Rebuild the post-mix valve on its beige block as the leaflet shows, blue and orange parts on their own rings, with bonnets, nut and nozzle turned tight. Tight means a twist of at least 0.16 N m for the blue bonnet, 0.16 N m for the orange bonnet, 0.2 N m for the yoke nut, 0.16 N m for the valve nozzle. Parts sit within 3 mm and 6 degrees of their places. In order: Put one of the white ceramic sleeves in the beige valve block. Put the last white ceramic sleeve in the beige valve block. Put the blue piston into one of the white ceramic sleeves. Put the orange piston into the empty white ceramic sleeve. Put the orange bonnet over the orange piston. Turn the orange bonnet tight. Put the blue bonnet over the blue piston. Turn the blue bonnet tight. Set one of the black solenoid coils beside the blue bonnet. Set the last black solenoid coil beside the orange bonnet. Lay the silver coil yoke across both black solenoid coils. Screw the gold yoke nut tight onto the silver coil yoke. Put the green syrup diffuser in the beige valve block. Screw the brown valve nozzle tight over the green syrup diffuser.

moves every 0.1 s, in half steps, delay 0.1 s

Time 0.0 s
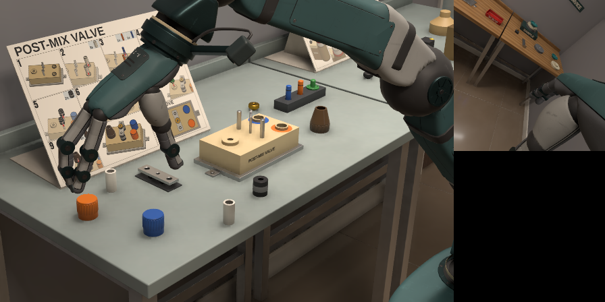C526 R478597438500600500411500454096t515488623i521606624m504606625e570589491

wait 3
Re504490502
hold
Re510480506
Re512478505
Re512474507
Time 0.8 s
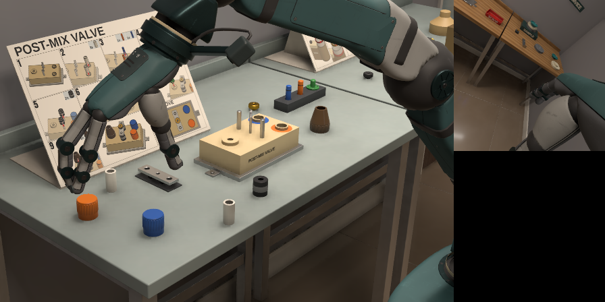C526 R478597438500600500411500454096t515488623i521606624m504606625e571587491

Re512474505
Re512472507
Re512468507
Re512466507
R500502500e512464507
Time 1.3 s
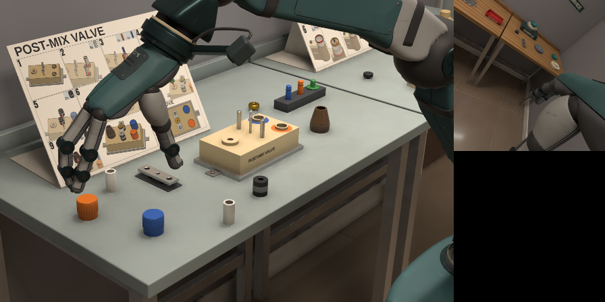C526 R478597438500600500411500454096t515488623i521606624m504606625e575577493

Re512464507
Re512462507
Re512458507
Re512458505
Re510456506
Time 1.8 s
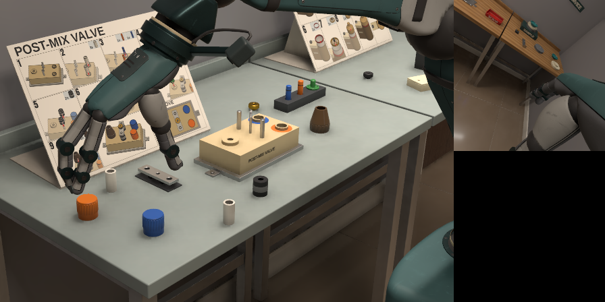C526 R478597438500600500411500454096t515488623i521606624m504606625e577570494

Re508456506
Re508454506
Re508454504
Re506452504
Re506452504
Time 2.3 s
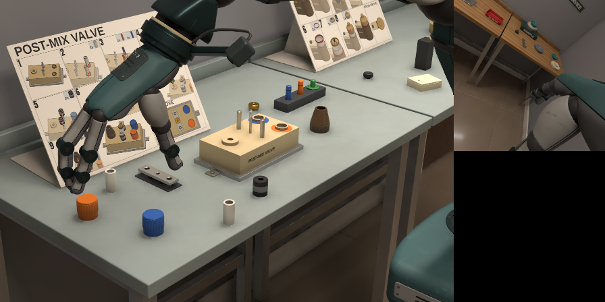C526 R478597438500600500411500454096t515488623i521606624m504606625e579555496

Re504452502
Re502454502
Re502456502
Re500456500
Re500456500
